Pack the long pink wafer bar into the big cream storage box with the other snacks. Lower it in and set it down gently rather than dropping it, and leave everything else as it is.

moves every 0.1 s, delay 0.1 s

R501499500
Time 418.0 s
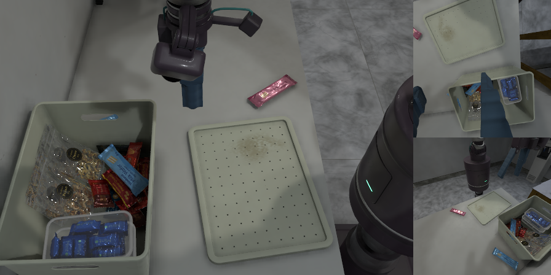C552 R494642378500600499499499400116e547535382

R505502505
R510506512
R516513522500498500500
R521520530500497500500
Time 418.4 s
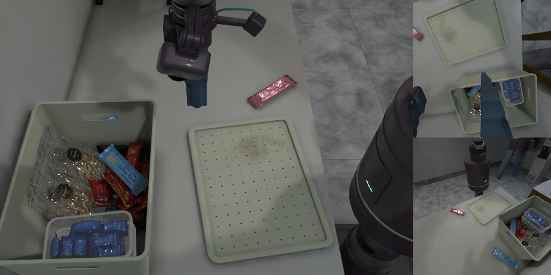C552 R498645383500600499500499400116e549535386

R525525536500495500500
R526526539499493500500
R528527540499492499500
R527527538500492500500
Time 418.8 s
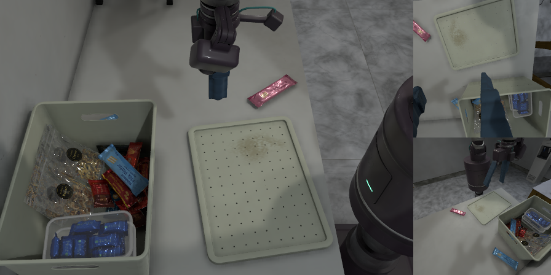C552 R509658399500600498510498401116e553540401

R528527537501492500500
R527526537501491500500
R526525537500491499500
R525527537500492499490
